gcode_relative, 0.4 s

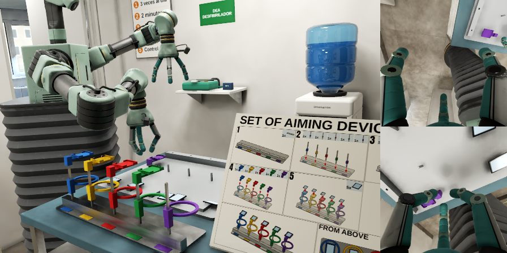R 343 -230 88, 6 1 -100, -98 18 -6, 29, tips 0 -23 146, 20 11 147, -20 11 146. L 449 64 307, 0 0 -100, 0 -100 0, 142, tips 0 82 147, 71 -41 147, -71 -41 147. Base. Camera 455 -1375 407, 4 98 -21, 100 -6 -6

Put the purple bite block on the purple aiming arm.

T1 G91 G1 X7.7 Y15.4 Z-7.8 A-0.3 B-0.2 C0.0 S29.5
T2 G91 G1 X0.0 Y0.3 Z0.0
